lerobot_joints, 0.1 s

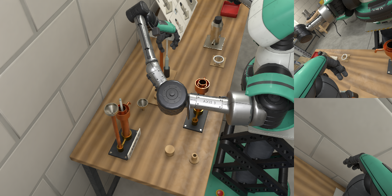R joints 98 44 -47 92 -116 104 -146, 565 -237 372, 0 0 -100, 100 0 0, 96, tips 15 -12 123, 21 106 124, 4 106 125, -13 107 122, -28 104 102. L joints 98 17 -66 74 122 -101 -66, 445 -20 274, -3 -3 -100, 69 72 -4, 31, tips 15 -24 124, 24 -69 125, 6 -70 125, -10 -41 66, -21 -39 60. Torso joints 230. Camera 185 830 1009, 26 -59 -76, -94 -35 -5
{"right_j1.pos": 97.5, "right_j2.pos": 44.3, "right_j3.pos": -47.0, "right_j4.pos": 91.5, "right_j5.pos": -116.3, "right_j6.pos": 104.0, "right_j7.pos": -146.1, "right_grip.pos": 100, "right_thumb_x.pos": 14.9, "right_thumb_y.pos": -11.9, "right_thumb_z.pos": 123.1, "right_index_x.pos": 21.1, "right_index_y.pos": 105.6, "right_index_z.pos": 124.2, "right_middle_x.pos": 3.9, "right_middle_y.pos": 106.2, "right_middle_z.pos": 125.3, "right_ring_x.pos": -12.6, "right_ring_y.pos": 106.7, "right_ring_z.pos": 121.6, "right_little_x.pos": -28.2, "right_little_y.pos": 104.3, "right_little_z.pos": 102.2, "left_j1.pos": 98.0, "left_j2.pos": 17.4, "left_j3.pos": -65.6, "left_j4.pos": 74.2, "left_j5.pos": 122.3, "left_j6.pos": -101.0, "left_j7.pos": -66.4, "left_grip.pos": 32, "left_thumb_x.pos": 15.2, "left_thumb_y.pos": -23.5, "left_thumb_z.pos": 124.4, "left_index_x.pos": 24.0, "left_index_y.pos": -69.4, "left_index_z.pos": 125.4, "left_middle_x.pos": 6.4, "left_middle_y.pos": -69.6, "left_middle_z.pos": 125.2, "left_ring_x.pos": -9.8, "left_ring_y.pos": -40.5, "left_ring_z.pos": 65.6, "left_little_x.pos": -21.2, "left_little_y.pos": -39.0, "left_little_z.pos": 59.5, "t1.pos": 229.6}

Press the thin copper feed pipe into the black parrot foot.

{"right_j1.pos": 97.2, "right_j2.pos": 44.4, "right_j3.pos": -47.0, "right_j4.pos": 91.7, "right_j5.pos": -116.3, "right_j6.pos": 103.8, "right_j7.pos": -146.0, "right_grip.pos": 100, "right_thumb_x.pos": 14.9, "right_thumb_y.pos": -11.9, "right_thumb_z.pos": 123.1, "right_index_x.pos": 21.1, "right_index_y.pos": 105.6, "right_index_z.pos": 124.2, "right_middle_x.pos": 3.9, "right_middle_y.pos": 106.2, "right_middle_z.pos": 125.3, "right_ring_x.pos": -12.6, "right_ring_y.pos": 106.7, "right_ring_z.pos": 121.6, "right_little_x.pos": -28.2, "right_little_y.pos": 104.3, "right_little_z.pos": 102.2, "left_j1.pos": 100.4, "left_j2.pos": 11.8, "left_j3.pos": -67.9, "left_j4.pos": 62.6, "left_j5.pos": 121.9, "left_j6.pos": -102.8, "left_j7.pos": -72.5, "left_grip.pos": 32, "left_thumb_x.pos": 15.2, "left_thumb_y.pos": -23.7, "left_thumb_z.pos": 124.1, "left_index_x.pos": 23.9, "left_index_y.pos": -68.8, "left_index_z.pos": 124.9, "left_middle_x.pos": 6.4, "left_middle_y.pos": -69.1, "left_middle_z.pos": 124.8, "left_ring_x.pos": -9.9, "left_ring_y.pos": -40.6, "left_ring_z.pos": 65.3, "left_little_x.pos": -20.7, "left_little_y.pos": -39.1, "left_little_z.pos": 59.0, "t1.pos": 231.3}
